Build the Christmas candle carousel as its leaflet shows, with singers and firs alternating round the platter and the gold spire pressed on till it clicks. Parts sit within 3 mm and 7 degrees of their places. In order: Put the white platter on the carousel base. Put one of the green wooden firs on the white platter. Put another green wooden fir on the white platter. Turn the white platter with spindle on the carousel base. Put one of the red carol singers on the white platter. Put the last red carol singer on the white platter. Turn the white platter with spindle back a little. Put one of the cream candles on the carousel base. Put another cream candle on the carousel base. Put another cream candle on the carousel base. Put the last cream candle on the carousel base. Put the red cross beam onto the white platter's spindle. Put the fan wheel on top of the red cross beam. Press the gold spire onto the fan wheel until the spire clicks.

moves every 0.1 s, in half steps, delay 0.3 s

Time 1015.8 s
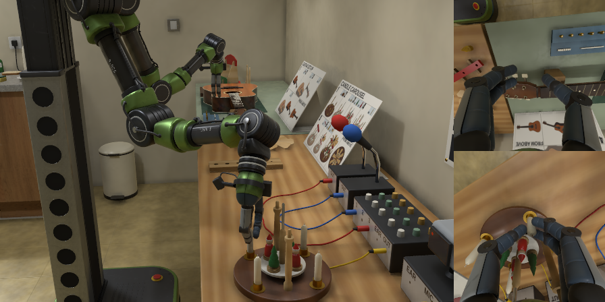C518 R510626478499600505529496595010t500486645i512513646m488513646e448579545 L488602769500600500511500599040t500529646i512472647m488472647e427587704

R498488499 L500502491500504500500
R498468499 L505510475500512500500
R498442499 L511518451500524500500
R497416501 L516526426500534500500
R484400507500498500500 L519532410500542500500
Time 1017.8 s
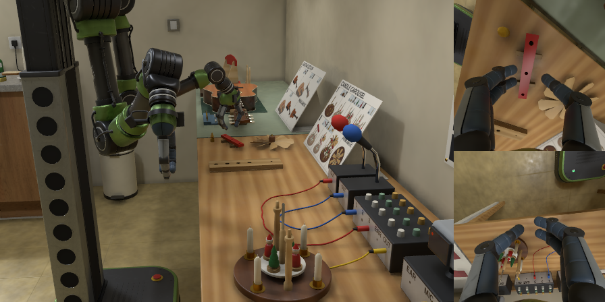C518 R463593497500600500495500600017t500483646i512516646m488516647e419591564 L502627711499600501587500549039t500528646i512473647m488473647e406592685

hold
hold
Li500499500m500499500
hold
hold
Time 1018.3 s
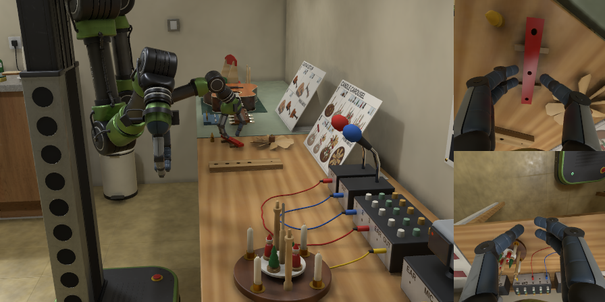C518 R461592497500600500494500600017t500483646i512516646m488516647e417592565 L503634708500600500589500545034t500526645i512475646m488475646e403592685

R497498501500498500500
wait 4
R499500502
L499498502
hold
hold
hold
L501512503500502500500
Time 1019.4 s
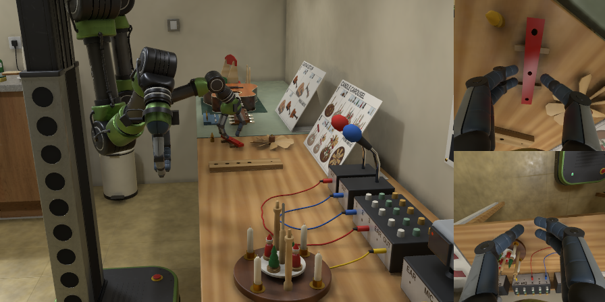C518 R461592498500600500493500600017t500483646i512516646m488516647e417592565 L503634708500600500589500545036t500527645i512474646m488474646e403592685

L502524501
L502530501t500497500i500502500m500502500
L502528501t500498500
Lt500496499i500503499m500503499
Lt500500501i500499500m500499500
L497502501t500501500i500500501m500500501
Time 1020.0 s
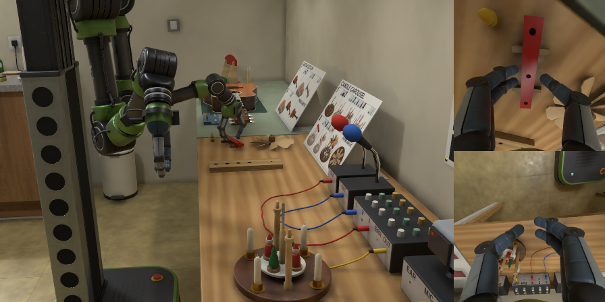C518 R461592498500600500493500600017t500483646i512516646m488516647e417592566 L503637709500600500590500544034t500526645i512475646m488475646e404592685

Lt500497501i500503501m500503501
Lt500495500
Li500506500m500506500
Lt500499500i500501500m500501500
Lt500496499i500504499m500504499
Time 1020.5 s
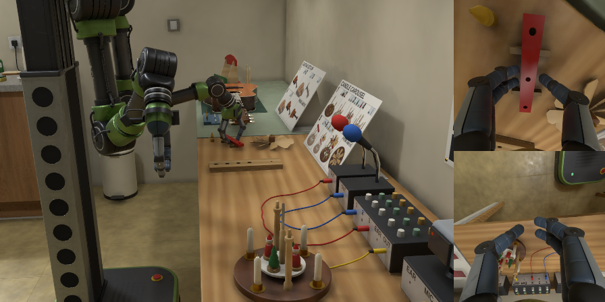C518 R461592498500600500493500600017t500483646i512516646m488516647e417592566 L503639709500600500590500544030t500523646i512477647m488477647e403592685

Lt500492497i500506498m500506498
Lt500488496i500509497m500509497
hold
Lt500491497
hold
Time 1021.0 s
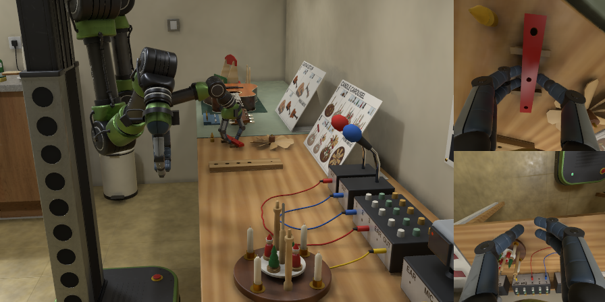C518 R461592498500600500493500600017t500483646i512516646m488516647e417592566 L503639709500600500590500544020t500518645i512481646m488481646e403592685

hold
L500482500
L500462500
L500438500
L498426499
L497430501
L497444501
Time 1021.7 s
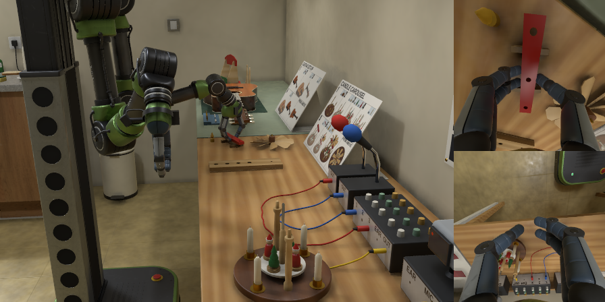C518 R461592498500600500493500600017t500483646i512516646m488516647e417592566 L504636709500600500590500544020t500517645i512481646m488481646e404592685

L497466501
hold
hold
hold
hold
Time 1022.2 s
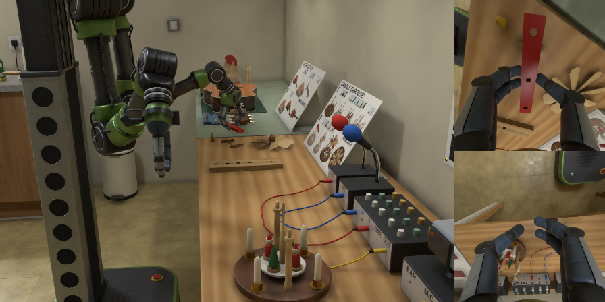C518 R461592498500600500493500600017t500483646i512516646m488516647e417592566 L503624708500600500590500544020t500517645i512481646m488481646e406592685

B500498500
B500491500
B500480500
B500470500
B499461500
B499453500
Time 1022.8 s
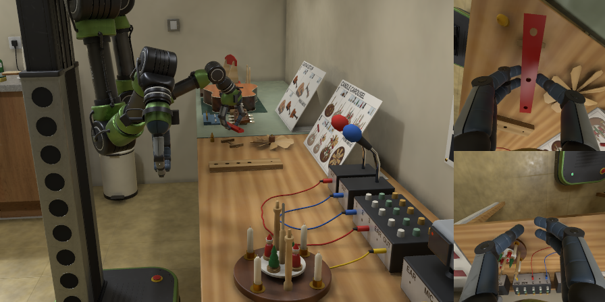C518 R461592496500600500493500600017t500483646i512516646m488516647e417592564 L503624707500600499590500544020t500517645i512481646m488481646e406592684

B499446501
B500442501
B499438500
L500498500 B499436500
B499436500
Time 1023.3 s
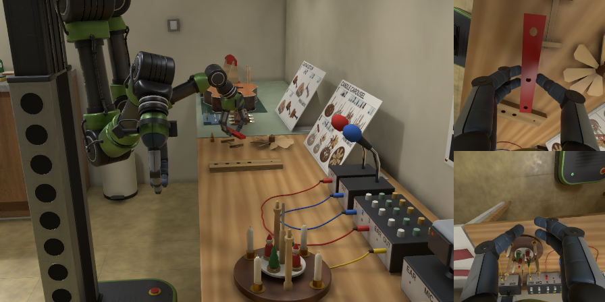C518 R462592471500600500493500600017t500483646i512516646m488516647e418592542 L504624682500600500590500544020t500517645i512481646m488481646e407592661

B500437500
B499440500
B499444501
B499451500
B500458500
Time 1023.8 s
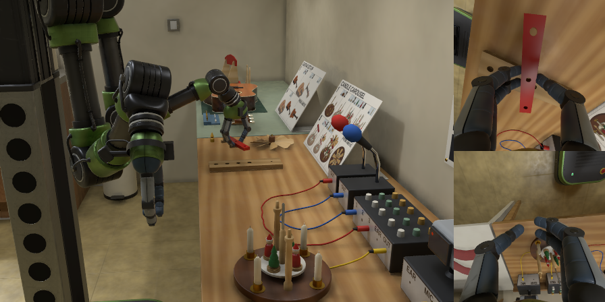C518 R464592436500600500493500600017t500483646i512516646m488516647e420592507 L506624647500600500590500544020t500517645i512481646m488481646e409592627

R497496505 B500467500
B500476500
B500487500
hold
hold
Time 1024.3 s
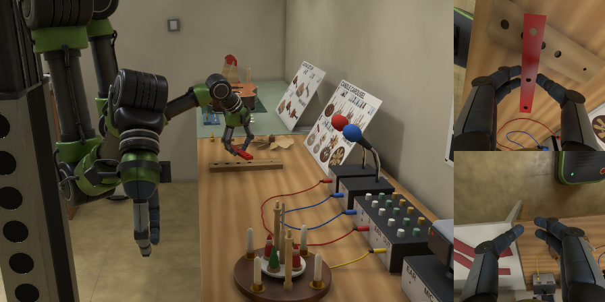C518 R466593412500600501493499600017t500483646i512516646m488516647e422592482 L508624623500600500590500545020t500517645i512481646m488481646e411592601

hold
hold
hold
hold
hold
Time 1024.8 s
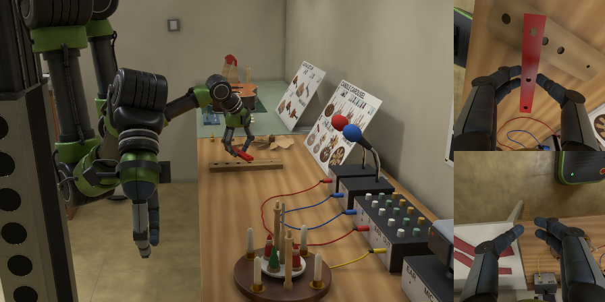C518 R466592411500600500493500600017t500483646i512516646m488516647e422592479 L508624622500600500589500545020t500517645i512481646m488481646e411592598

hold
hold
L497480501
L498456499
L498426499
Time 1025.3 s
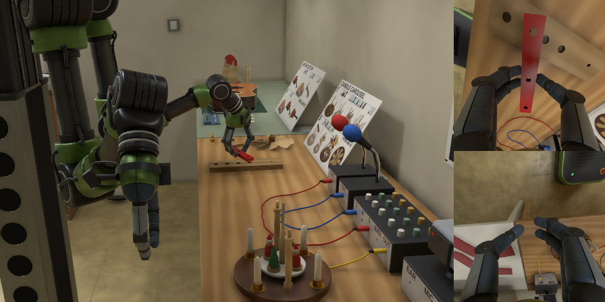C518 R466592411500600500493500600017t500483646i512516646m488516647e422592479 L508624622500600500590500545020t500517645i512481646m488481646e411592598

L497404501
L497390501
L497386498
L501386487
L501394469500502500500
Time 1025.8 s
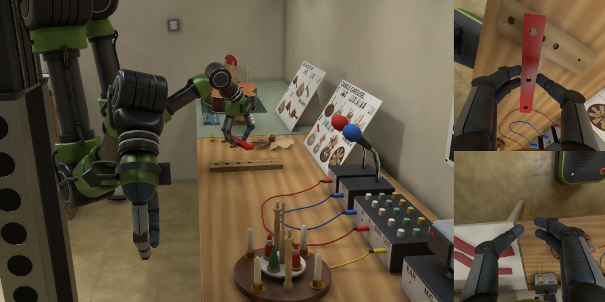C518 R466592411500600500493500600017t500483646i512516646m488516647e422592479 L508612622500600500590500545019t500517645i512481646m488481646e414592599

L506414439499504502500
L509440411499506502500
L514466386499508502500
L515484371500510500500
L517494363500510500500
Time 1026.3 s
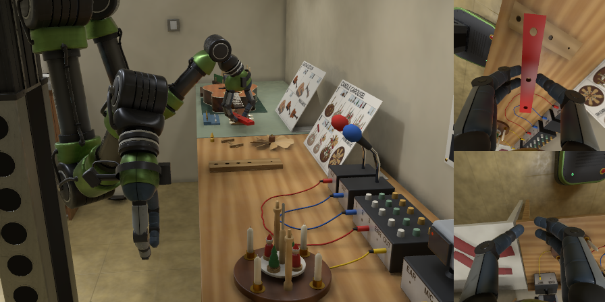C518 R466592411500600500493500600017t500483646i512516646m488516647e422592479 L509591615500600500590500543019t500517645i512481646m488481646e425591600

L516496362500510500500
L514498361498510499500
L514500361498510499500
L514500361498510499500
L514498361498510499500
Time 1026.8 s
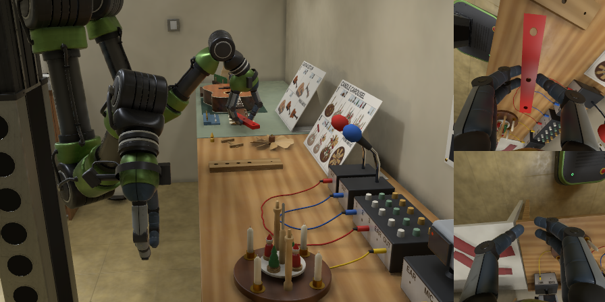C518 R466592411500600500493500600017t500483646i512516646m488516647e422592479 L512588592500600501592500538019t500517645i512481646m488481646e431589594

L514498361497512501500
L514498361497512501500
L514498361498510499500
L514498361498510499500t500492498i500509497m500509497
L512498360500510500500
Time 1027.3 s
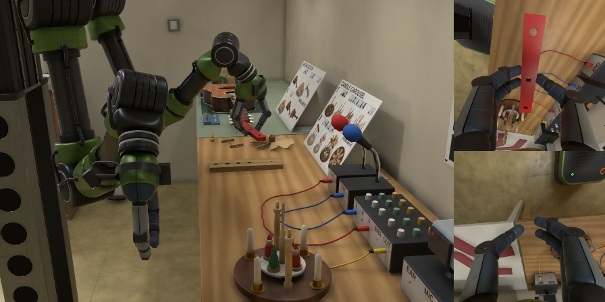C518 R466592411500600500493500600017t500483646i512516646m488516647e422592479 L516588560500600501595500530019t500517645i512481646m488481646e437587584

L511498362500510500500
L511498362498510499500
L513496363498510499500
L515496364498510499500
L516496362498510499500
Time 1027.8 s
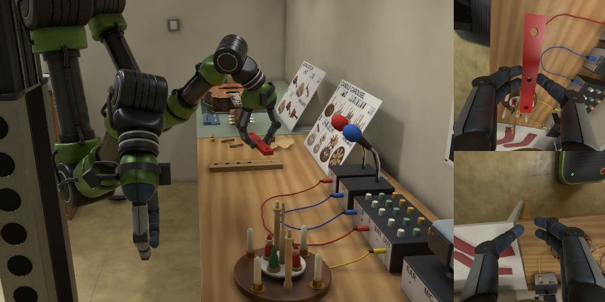C518 R466592410500600500493500600017t500483646i512516646m488516647e422592479 L519588530499600501597500523020t500518645i512482646m488482646e444581571

L516498362498510499500
L513498363498510499500
L513498363498512499500
L513498363498512499500
L514500365498510499500
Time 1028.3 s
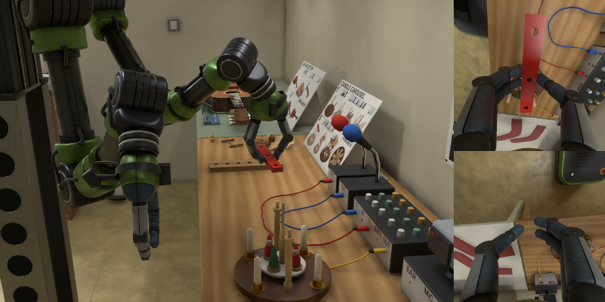C518 R466592411500600500493500600017t500483646i512516646m488516647e422592479 L522588502499600501599500516020t500518645i512482646m488482646e450571555

L513504370497510498500
L512518392497508498500
L508534420
L503544454498504499500
L500542479
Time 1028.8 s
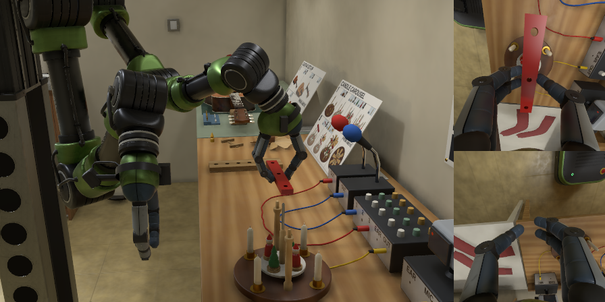C518 R466592410500600500493500600017t500483646i512516646m488516647e422592479 L525589473499600501600500509020t500518645i512482646m488482646e455554539

L500528496
hold
L499504502
hold
hold
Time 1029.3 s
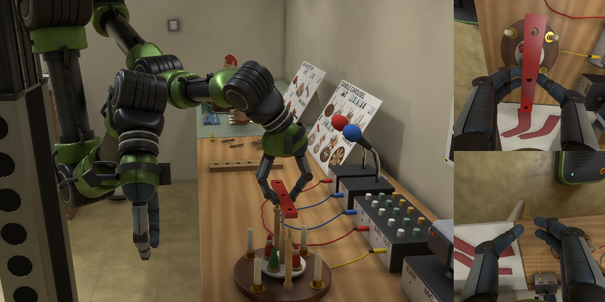C518 R466592411500600500493500600017t500483646i512516646m488516647e422592479 L526597465500600501600500507020t500518645i512482646m488482646e457545532

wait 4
L495496504
hold
hold
hold
L498498503
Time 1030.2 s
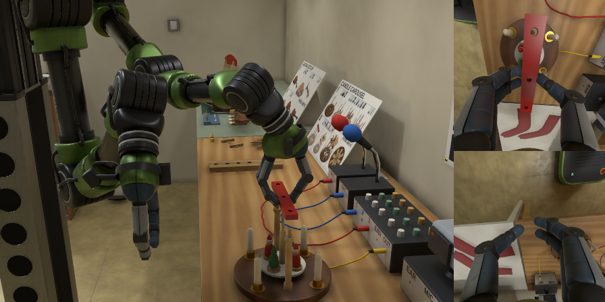C518 R466592411500600500493500600017t500483646i512516646m488516647e422592479 L527597465500600501600500507020t500518645i512482646m488482646e456545533

L498502503499500497500
L498506503497500496500
L496510503
L496512503499500497500t500490496i500507498m500507498
L496512503
L496514503
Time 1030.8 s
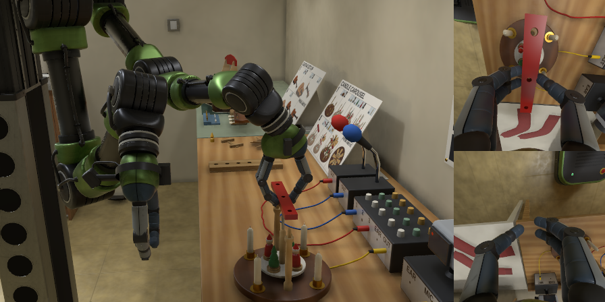C518 R466592410500600500493500600017t500483646i512516646m488516647e422592479 L526597465501600500600499507020t500518645i512482646m488482646e456547533

L496514503
L498514503
L498512503
L499512502
L499512502
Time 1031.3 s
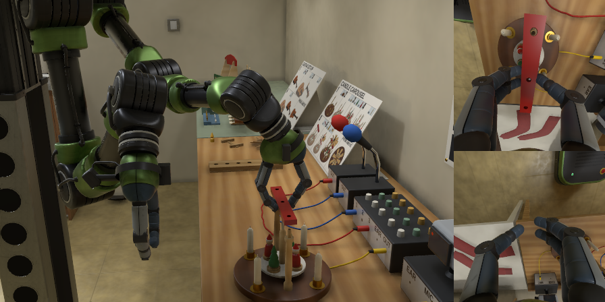C518 R466592410500600500493500600017t500483646i512516646m488516647e422592479 L526600465502600500600498507019t500518645i512481646m488481646e455548533

L497512501
L497512501
L497512501
L498512503
L498512503
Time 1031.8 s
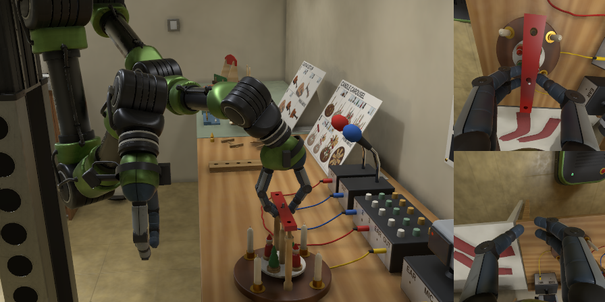C518 R466592411500600500493500600017t500483646i512516646m488516647e422592479 L526604465502600500600498507019t500518645i512481646m488481646e455548533

L498512503
L496512503
L496512503
L496510503
hold
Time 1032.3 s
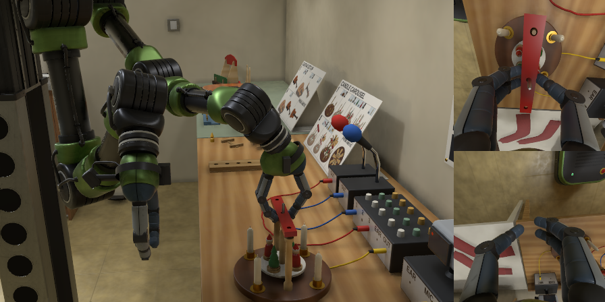C518 R466592411500600500493500600017t500483646i512516646m488516647e422592479 L526606465502600500600498507019t500518645i512481646m488481646e456547533

L496502503
hold
hold
hold
hold
hold
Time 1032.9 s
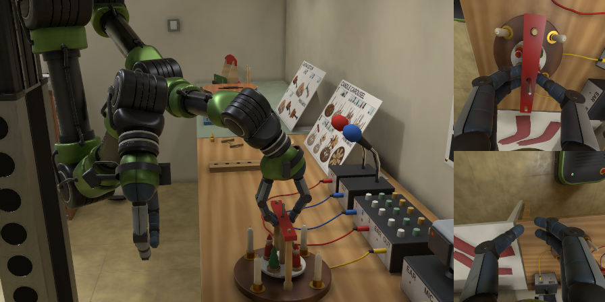C518 R466592411500600500493500600017t500483646i512516646m488516647e422592479 L526609465502600500600498507019t500518645i512481646m488481646e456547533

Lt500496499i500504499m500504499
Lt500499500i500500501m500500501
Lt500501500i500498500m500498500
Lt500502500i500497500m500497500
Lt500504499i500496499m500496499
L499498502t500503500i500497500m500497500
Lt500503500
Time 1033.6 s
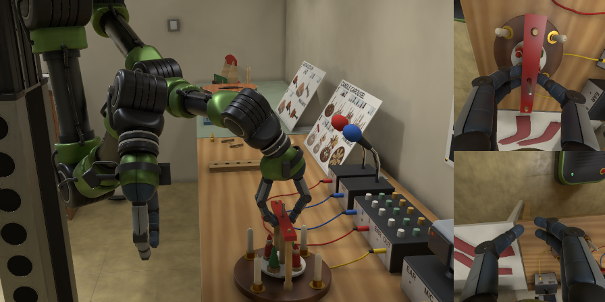C518 R466592411500600500493500600017t500483646i512516646m488516647e422592479 L526609465502600500600498507022t500520645i512480647m488480647e456547533

hold
L498486503t500502500i500499500m500499500
L499468506
L502456522500498500500
L506454542498496499500
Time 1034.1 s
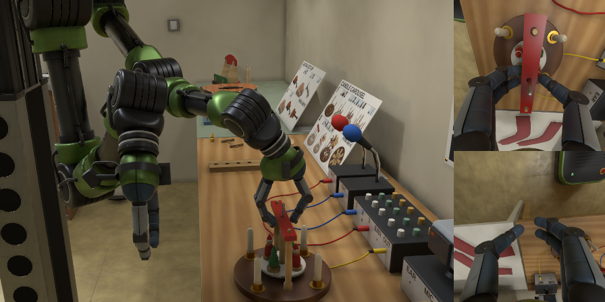C518 R466592411500600500493500600017t500483646i512516646m488516647e422592479 L526609465502600500600498507029t500524645i512477646m488477646e456547533

L513464571498492499500t500501500i500499500m500499500
L521476601497488501500
L525488624497486501500
L526496638497484501500
L525500643497484501500
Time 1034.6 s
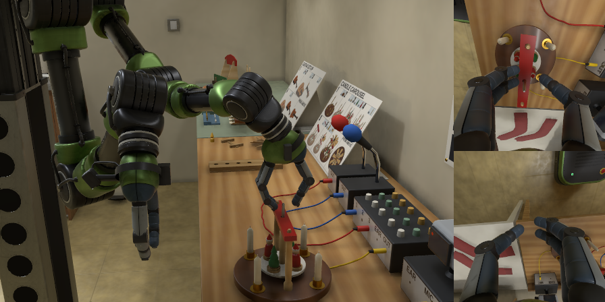C518 R466592410500600500493500600017t500483646i512516646m488516647e422592479 L528601472502600499600498510032t500525645i512476646m488476646e455553537

L527500644497484501500
L528500642498484499500
L527500644498484499500
L525500643498484499500
L523500643497484501500
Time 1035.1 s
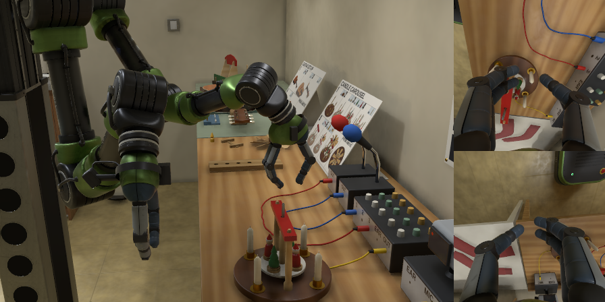C518 R466592411500600500493500600017t500483646i512516646m488516647e422592479 L534601500502600496598499521033t500525645i512476646m488476646e454567553

L521498642497484501500
L520498644498484499500
L521498642497484498500
L521500642497484498500
L521500642497484498500
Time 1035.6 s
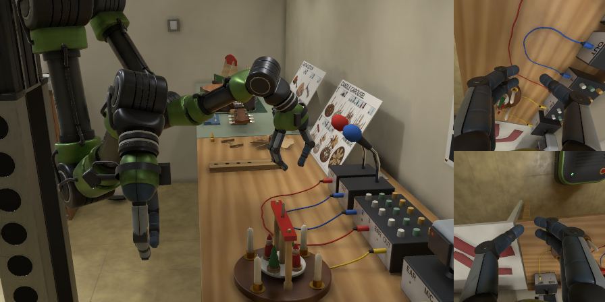C518 R466592411500600500493500600017t500483646i512516646m488516647e422592479 L540601529503600495595499532033t500525645i512476646m488476646e453575568

L518498643498484499500
L515498644498484499500
L513496645498484499500
L510498646498484499500
L509498647497484498500
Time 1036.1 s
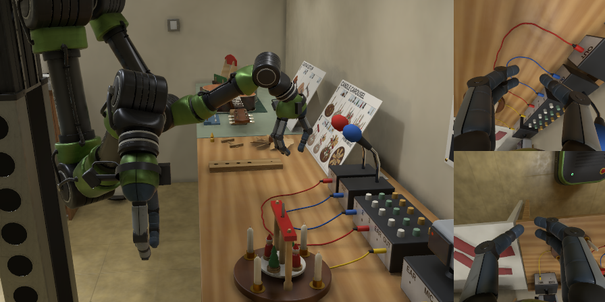C518 R466592411500600500493500600017t500483646i512516646m488516647e422592479 L544601558505600493591499542033t500525645i512476646m488476646e451580581

L509498647497484498500
L509500647497482498500
L506500648498482499500
L504500649499484497500
L502498648499484497500
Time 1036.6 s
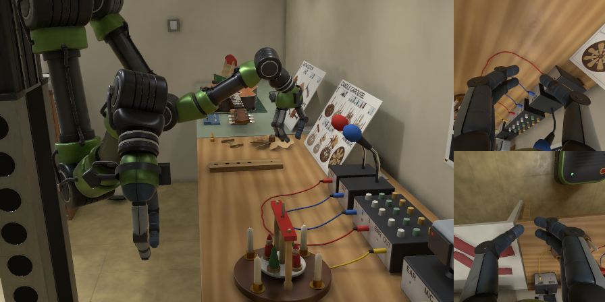C518 R466592411500600500493500600017t500483646i512516646m488516647e422592479 L547601588506599491585500552033t500525645i512476646m488476646e451582592

L498498646497484496500
L497498645497484498500
L494500646497484498500
L494498646499484497500
L494498646499484497500
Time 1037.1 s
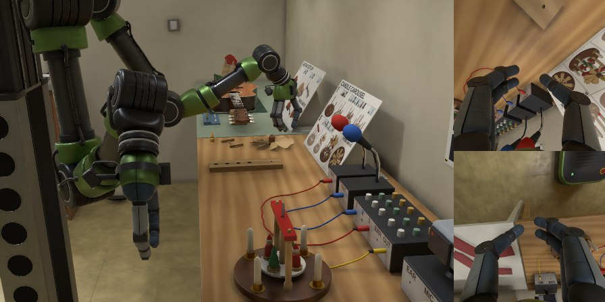C518 R466592411500600500493500600017t500483646i512516646m488516647e422592479 L548601618509599490578500562033t500525645i512476646m488476646e451581602

L494498646499484497500
L492498645497484496500
L489498645497484496500
L489496645497484496500
L488496644499482497500
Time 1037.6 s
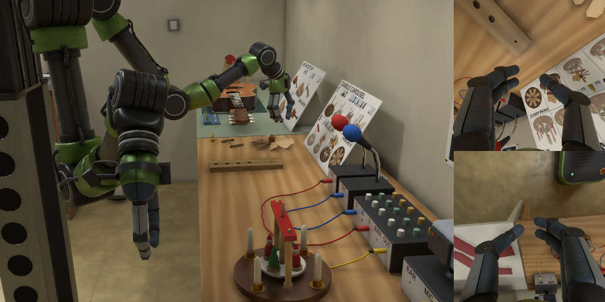C518 R466592411500600500493500600017t500483646i512516646m488516647e422592479 L548601648511599489571500570033t500525645i512476646m488476646e453579613

L489496643499482497500
L487498642499484497500
L486500643499484497500
L486512635499484497500
L487528621499486497500
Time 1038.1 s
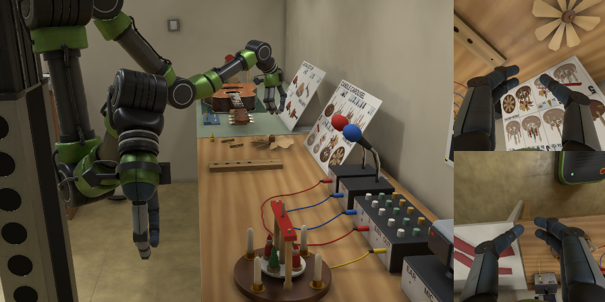C518 R466592411500600500493500600017t500483646i512516646m488516647e422592479 L546601678514598488562500579033t500525645i512476646m488476646e457573627

L489554593499490497500
L494580561
L496598532501496498500
L498606512
L497596501
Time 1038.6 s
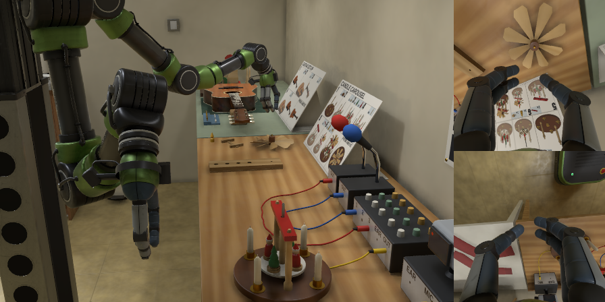C518 R466592411500600500493500600017t500483646i512516646m488516647e422592479 L544606703517598488554501584033t500526645i512476646m488476646e459564640

L497576498
L497550496
L497526496
hold
L498502499
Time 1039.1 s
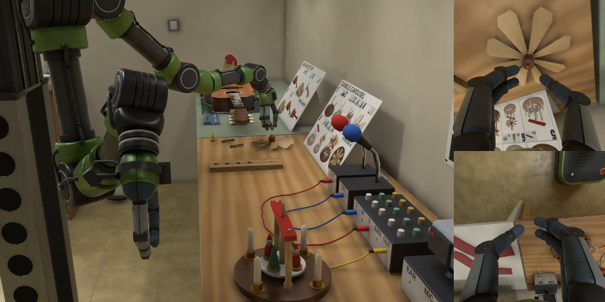C518 R466592411500600500493500600017t500483646i512516646m488516647e422592479 L544626706517598488553501585033t500526645i512476646m488476646e459563642

hold
hold
hold
hold
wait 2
L498496495
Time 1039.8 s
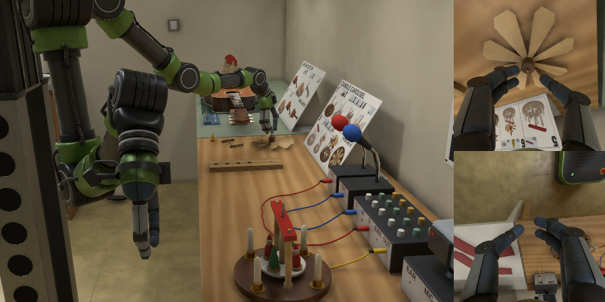C518 R466592411500600500493500600017t500483646i512516646m488516647e422592479 L544628706517598489553500585033t500526645i512476646m488476646e459563642

hold
hold
L499498497
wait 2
L498516499
L497534498
L497544498t500497500i500502500m500502500
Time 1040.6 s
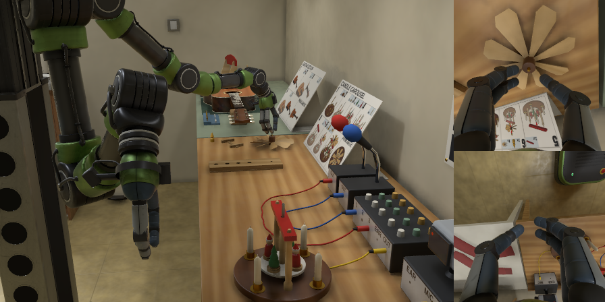C518 R466592411500600500493500600017t500483646i512516646m488516647e422592479 L544628705517598489553500585033t500526645i512476646m488476646e459563641

L497540498t500499500
L498526499t500498500
Lt500500501
hold
Lt500497500i500504500m500504500
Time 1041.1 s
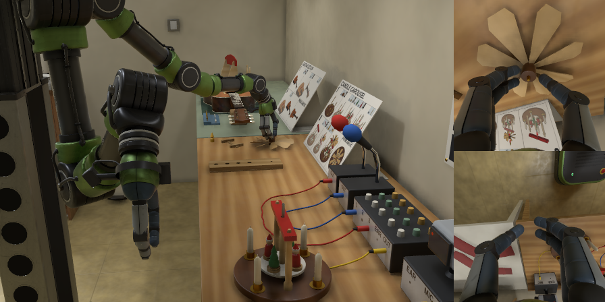C518 R466592411500600500493500600017t500483646i512516646m488516647e422592479 L544635705517598488553501585030t500524645i512477646m488477646e460562642

Lt500494500
Li500505500m500505500
Lt500499500i500501500m500501500
Lt500496498i500503499m500503499
Lt500493497i500505498m500505498
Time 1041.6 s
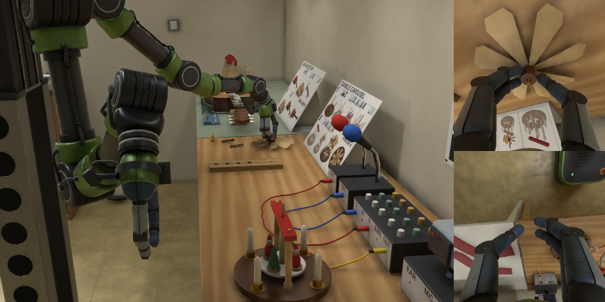C518 R466592411500600500493500600017t500483646i512516646m488516647e422592479 L544636705517598489553500585023t500520646i512480646m488480646e460562642

Lt500491497i500507498m500506498
Lt500493498
hold
Lm500506499
hold
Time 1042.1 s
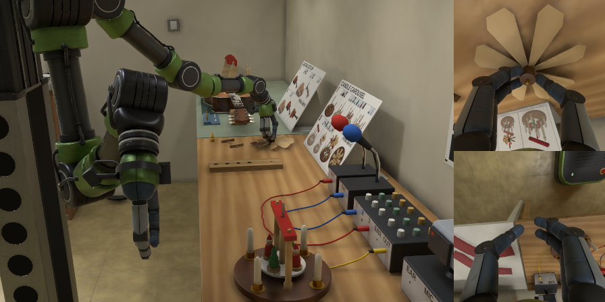C518 R466592411500600500493500600017t500483646i512516646m488516647e422592479 L544636705517598489553500585018t500517645i512482646m488483646e460562642

hold
L497478498
L497456498
L498426499
L498402499
L498386499
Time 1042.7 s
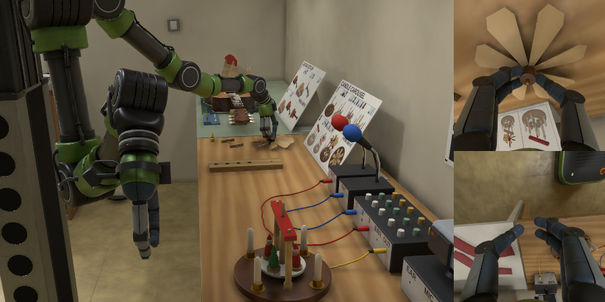C518 R466592411500600500493500600017t500483646i512516646m488516647e422592479 L544635705517598489553500585018t500517645i512482646m488483646e460562642

L497382498
L497380496
L497378494500502500500
L498386476500504500500
L497400452500508500500
